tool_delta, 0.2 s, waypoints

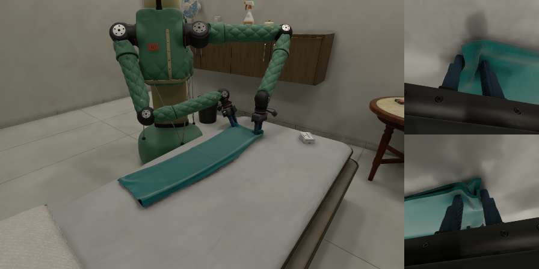R 205 594 1358, 38 88 -28, 58 1 81, 29. L 329 598 1242, -5 100 -6, -67 -8 -74, 29. Camera 614, -1 44 90, 100 2 0

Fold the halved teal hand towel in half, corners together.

R501501502499500500495 L500499502500500500495
